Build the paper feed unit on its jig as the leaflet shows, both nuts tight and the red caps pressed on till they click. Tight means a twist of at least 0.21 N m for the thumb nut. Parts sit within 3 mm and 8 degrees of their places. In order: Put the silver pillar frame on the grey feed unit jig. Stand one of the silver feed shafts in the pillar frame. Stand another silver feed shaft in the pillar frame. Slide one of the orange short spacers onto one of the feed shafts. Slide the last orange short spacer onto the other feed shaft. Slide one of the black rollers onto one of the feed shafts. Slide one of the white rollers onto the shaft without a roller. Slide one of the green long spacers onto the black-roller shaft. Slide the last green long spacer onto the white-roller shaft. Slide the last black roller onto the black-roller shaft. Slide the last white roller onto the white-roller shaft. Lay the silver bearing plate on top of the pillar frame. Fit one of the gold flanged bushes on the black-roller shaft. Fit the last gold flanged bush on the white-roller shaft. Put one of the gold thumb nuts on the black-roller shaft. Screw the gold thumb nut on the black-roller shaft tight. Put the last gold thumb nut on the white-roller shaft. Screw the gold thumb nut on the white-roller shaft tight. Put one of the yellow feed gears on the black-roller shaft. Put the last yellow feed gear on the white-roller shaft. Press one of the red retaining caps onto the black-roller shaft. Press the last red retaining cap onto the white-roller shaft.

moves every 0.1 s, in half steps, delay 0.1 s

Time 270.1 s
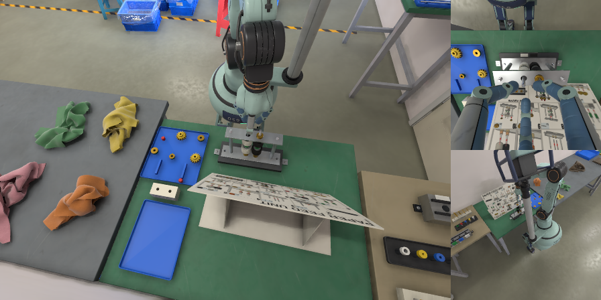C562 R514628340501600500576499436029t500478646i519511647m480511647e508530418

R397522513
R394536503
R402550496
R410558492
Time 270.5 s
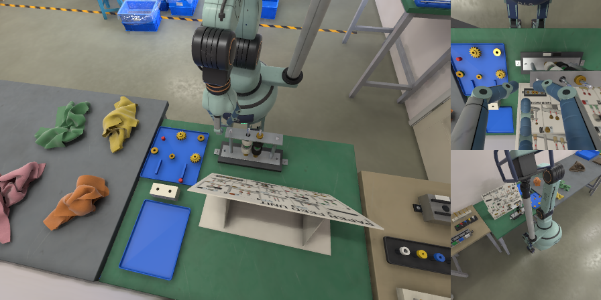C562 R492634342502600500576499435029t500478646i520511647m480511647e515530416

R414562490
R413566487
R413568487
R415568488
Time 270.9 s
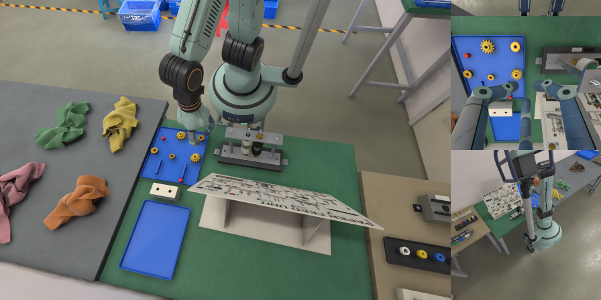C562 R473647339502600500576499435029t500478646i520511647m480511647e511531399

R411568490
R410568492
R416564494
R428558498
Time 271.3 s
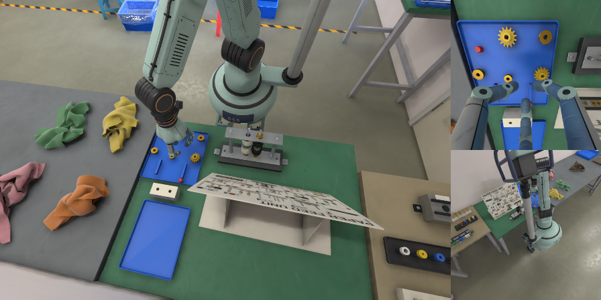C562 R454662338501600500576499435029t500478646i520511647m480511647e498536382

R454542499
R476530500
R490518500
R496510499
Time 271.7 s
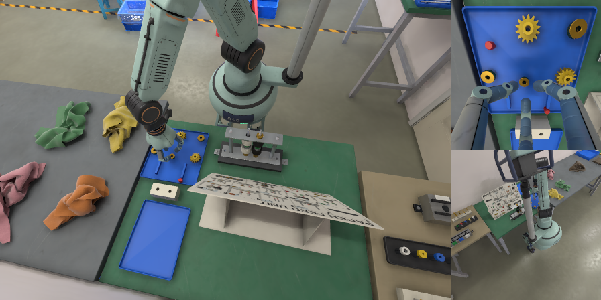C562 R445670337501600500576500436029t500478646i520511647m480511647e489542375

hold
hold
hold
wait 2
R499518502
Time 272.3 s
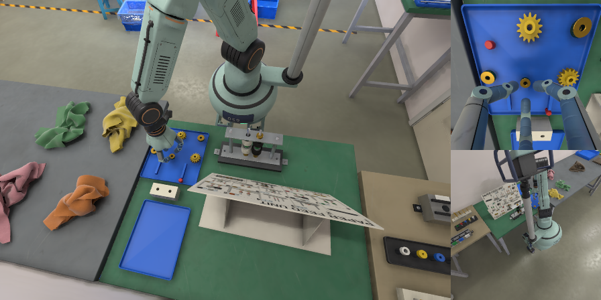C562 R445671337500600500576500435029t500478646i520511647m480511647e488542374

R499536502
R497538500
R498530499
R500518500
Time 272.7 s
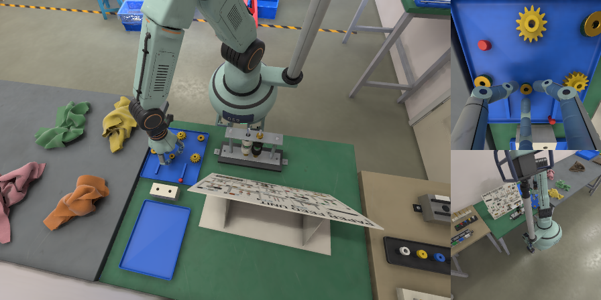C562 R445677337501600500576500435029t500478646i520511647m480511647e485545371

hold
hold
Rt500505500i496498500m505498500
hold
Ri496498500m505497500
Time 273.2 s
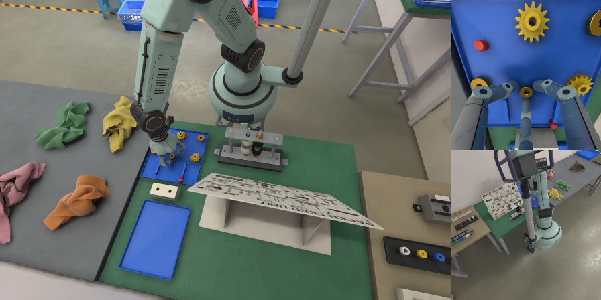C562 R445679337500600500576500435028t500478646i519511647m481511647e484546370

R499500502t500505500i495497500m505497500
Rm505497500
Rt500501500i498499499m502499499
Rt500503498i494497496m506496496
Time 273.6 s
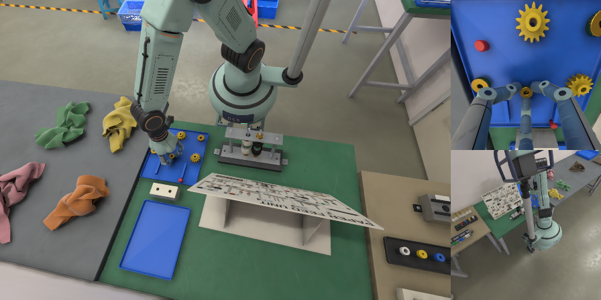C562 R445679337500600500576500435018t500483647i516509647m485509648e484546370

Rt500506496i491495494m509494494
Ri491495495m509495495
Rt500506497i492496496
hold
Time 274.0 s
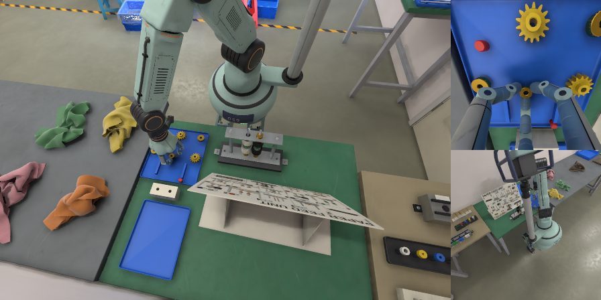C562 R445679337500600500576500435017t500483646i515508646m486508646e484546370

hold
R501482498
R507460497
R524438497
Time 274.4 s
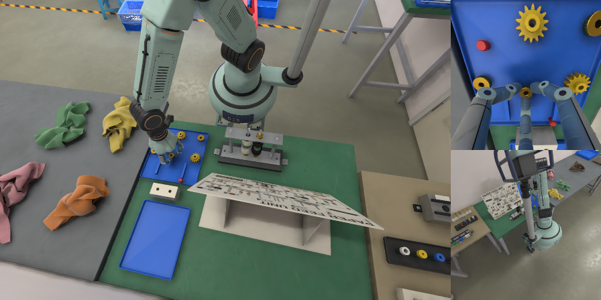C562 R445676337500600500576500435017t500484646i515508646m486508646e485545371

R543426499
R557420496
R565420495
R574426496
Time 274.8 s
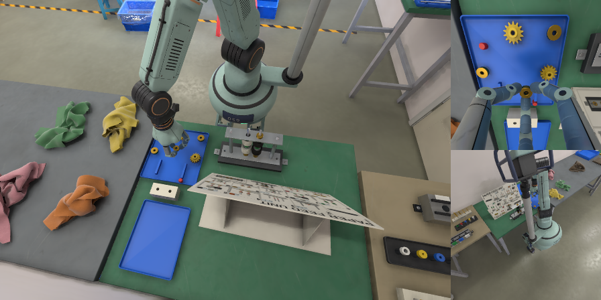C562 R455660336500600500576500435017t500484646i515508646m486508646e496537380

R583430501
R590436505
R594440506
R592444502
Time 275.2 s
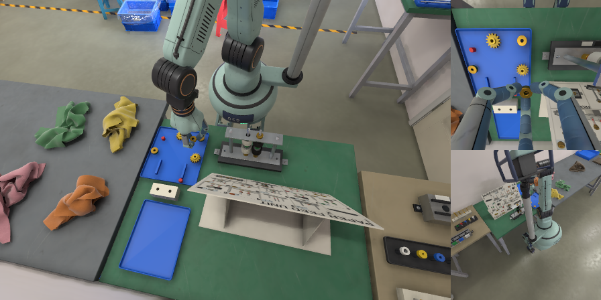C562 R473645337499600500576500435017t500484646i515508646m486508646e509532395

R593446500
R594448499
R594450499
R590454498
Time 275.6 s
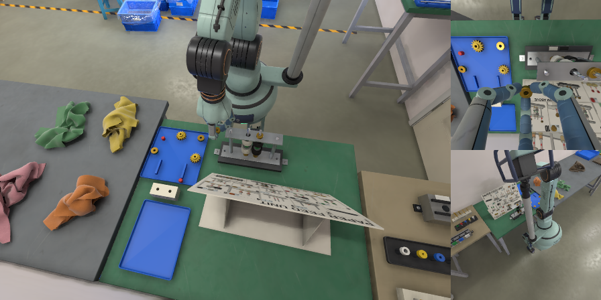C562 R493633337499600500576501435017t500484646i515508646m486508646e514530410

R577464499
R557476496
R538486495
R522496496
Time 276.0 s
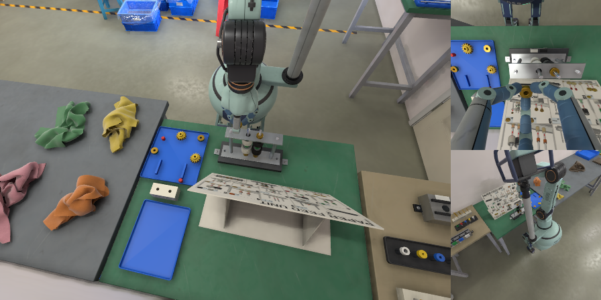C562 R507626337499600500576501435017t500484646i515508646m486508646e510530417

R510500497
hold
hold
hold
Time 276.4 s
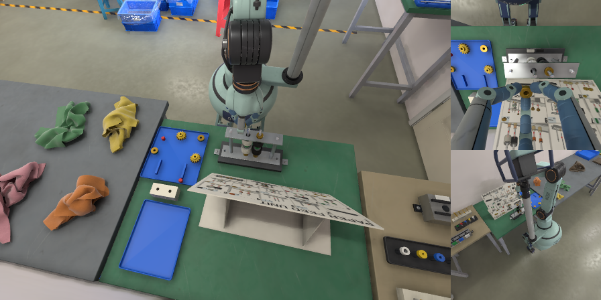C562 R510626336500600500576500435017t500484646i515508646m486508646e510530416

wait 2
R511504505
R520508510
R522510511
R516512509
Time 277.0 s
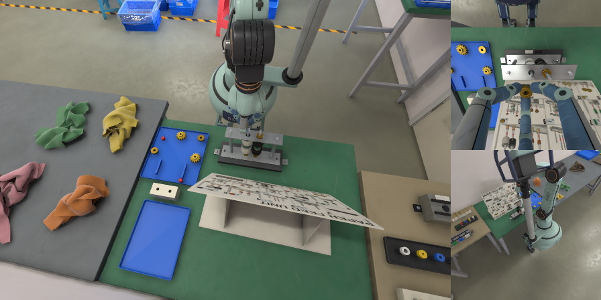C562 R512627337500600500576500435017t500484646i515508646m486508646e509530417

R511514505i493497497m509497496
R508514503
R504514501
R502514501
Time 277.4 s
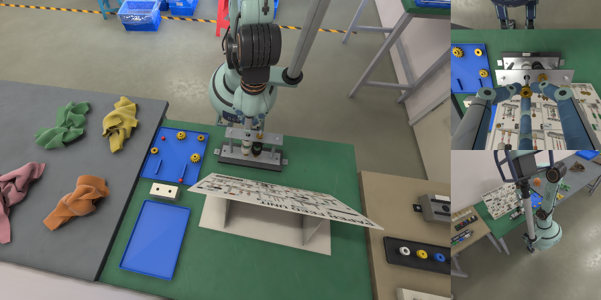C562 R515630339500600500576500435017t500484646i515508646m486508646e508530417

R500516500
R500520500
R500524500
R500526500
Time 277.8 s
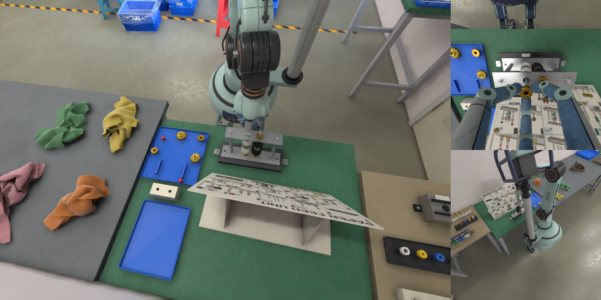C562 R515633339500600500576500435017t500484646i515508646m486509646e508530415

R500526500
R499526502
R497520500
R498516499t500504499i494498498m506497497
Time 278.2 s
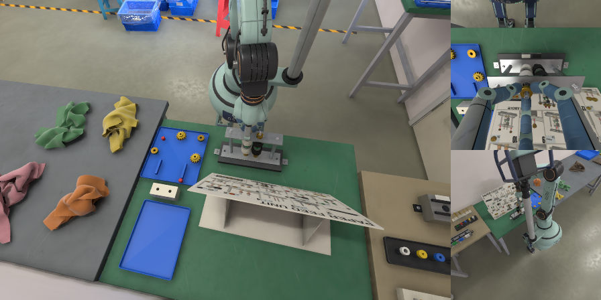C562 R515639339500600500576500435017t500484646i515508646m486509646e509530411

Rt500501499i498499499m502499499
R500502500t500499500i501500500m499501500
Rt500496500i503502500m497502500
Rt500495500i504502500m496502500
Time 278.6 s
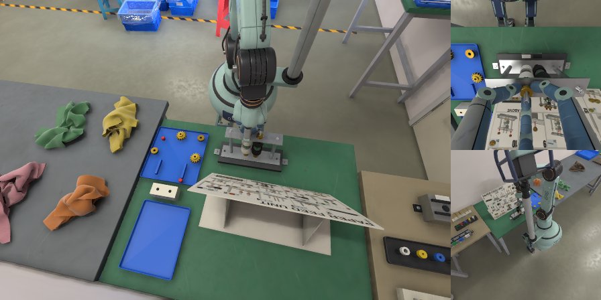C562 R515641339500600500576500435018t500483646i516509646m486509646e509530410

hold
Rt500498500i503502500
Rm498501500
Rm498502501
Rm498502501
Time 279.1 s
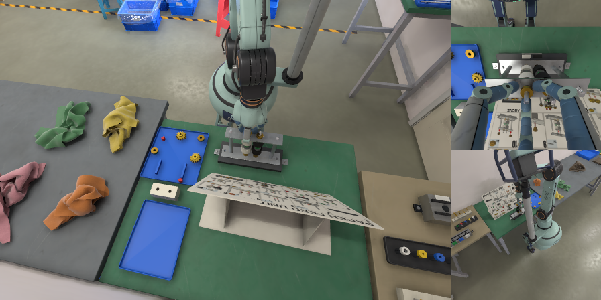C562 R515641339500600500576500435027t500479646i520511646m482511646e509530410

hold
Rm499500500
Rm500499500
Ri501501501
R500496500t500501500
R500490500t500503501i497499501m504497500
R503492500t500503501i496498500
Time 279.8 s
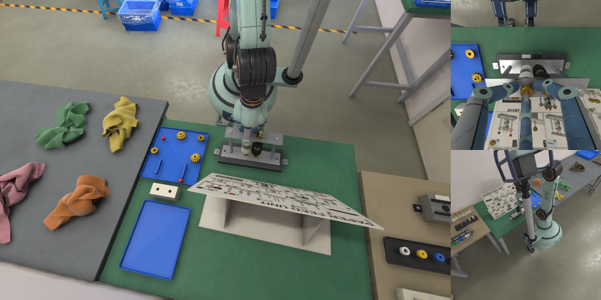C562 R515641339500600500576500435028t500479646i521512647m481511647e509530410

Rt500504501i495497500m505497500
R500500500t500505500i495497500m505497500
Rt500506500i495497500m505497500
Rt500506500i495497500m505497500
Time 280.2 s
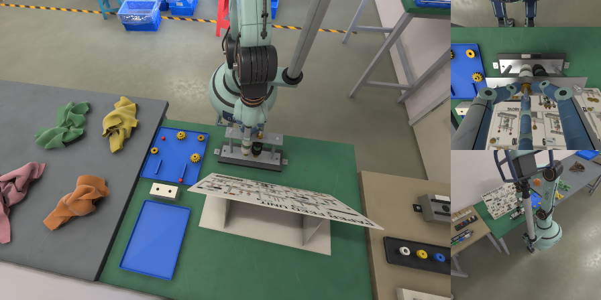C562 R515640339500600500576500435016t500484647i515509647m487508647e509530411

Rt500505500i495497500m505497500
Rt500502499i497498498m503498498
Rt500504497i494497496m506497496
Rt500506497i492496496m508496496
hold
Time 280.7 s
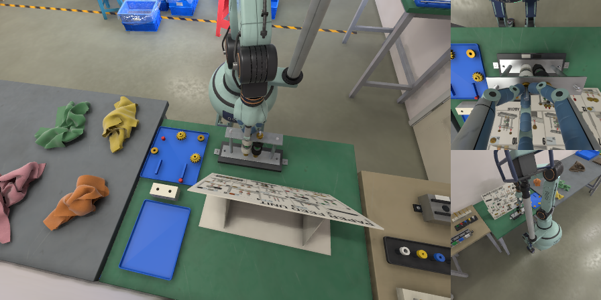C562 R515640339500600500576500435008t500489646i512506646m490505646e509530411

Rt500504499
R497502500
hold
R500504500
R501504498
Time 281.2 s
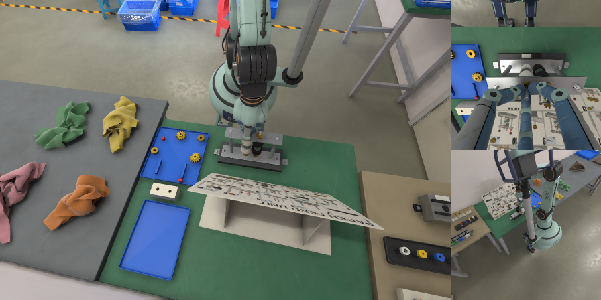C562 R515640338501600500576500435007t500490646i512506647m490505647e509530411

R501504498
R503504500
R502504501
R500504503
R500504503
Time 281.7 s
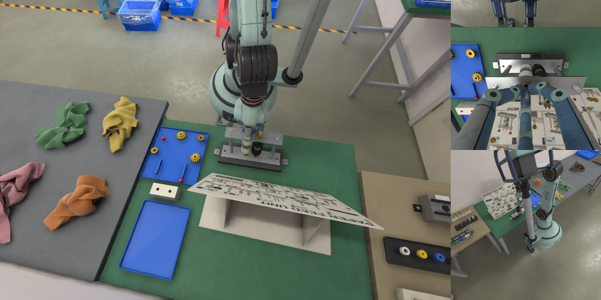C562 R515640338500600500576500435007t500490646i512506647m490505647e509530411

R500504503
R499504504
R498506503
R497506500
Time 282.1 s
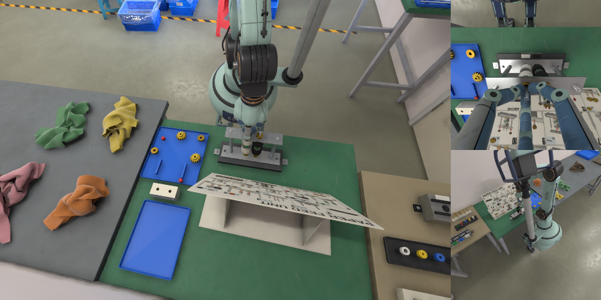C562 R515640339501600500576499435006t500490646i512506647m490505647e509530412

R498506499
R501506498
R500508500
R500510500
Rt500500499i497499498m502499498
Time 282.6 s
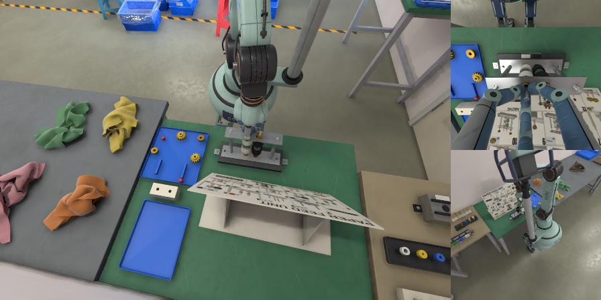C562 R515640339501600500576499435006t500490646i512506647m491505647e509530411

Rt500492500i503503499m495503499
Rt500487501i508505500m490506500
Rt500486502i509506501m489507501
Rt500488502i509506502
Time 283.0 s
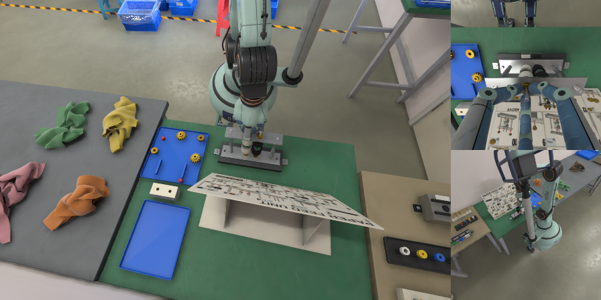C562 R515640339501600500576500435018t500482646i515508646m485508646e509530411

Rt500496500
Rt500499500i501501500m499501500
Rt500501500
Ri499499500
Rt500501500
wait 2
R500474497
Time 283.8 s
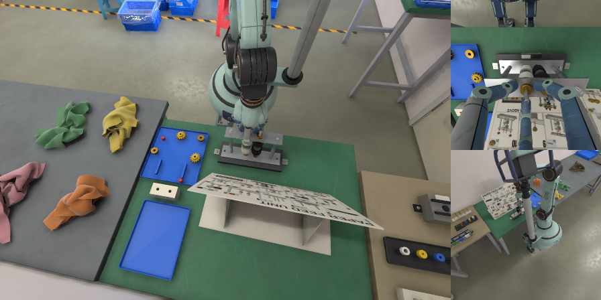C562 R515641339500600500576500435031t500477647i520512647m480512647e509530410

R500450497
R500444500
R500452500
R500472500
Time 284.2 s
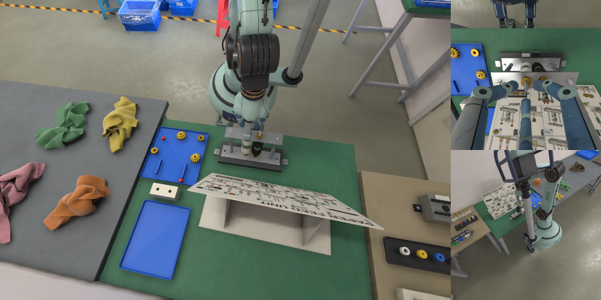C562 R515632338500600500576500435030t500477647i520511647m480512647e508530415

R500490500
hold
hold
hold
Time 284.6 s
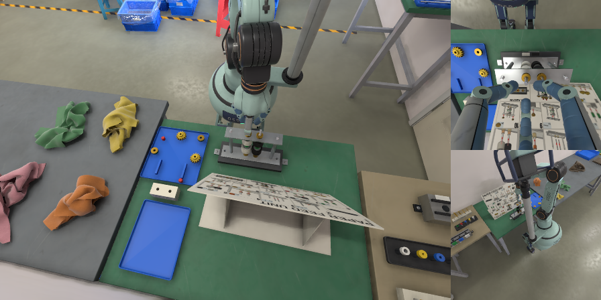C562 R515629338500600500576500435030t500477647i520511647m480512647e508530417

Rt500492503i507504503m493504503
Rt500473505i523514505m476513505
Rt500453503i540523503m460523503
Rt500453498i543525497m457525497
Ri531518494m469518494
